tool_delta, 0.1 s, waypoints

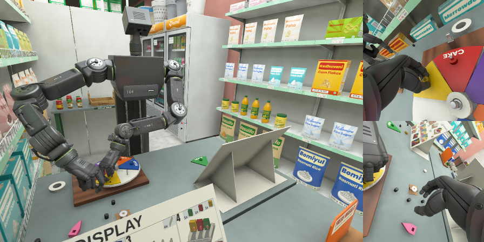R -285 416 508, 0 100 0, 100 0 2, 31, tips 12 17 105, 20 61 106, 5 61 106, -8 34 56, -18 33 50. L -293 483 664, 1 100 -1, 45 0 89, 10, tips 12 -27 104, 20 -49 105, 5 -51 106, -8 -36 48, -18 -34 44. Base. Camera 540, 1 32 95, 100 -3 0

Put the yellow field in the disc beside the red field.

R500500500500500500501t500500500i500500500m500500500r500499500l501500500 L500500497500501501501t500501500i500499500m500499500r500500500l500500500 B500499500
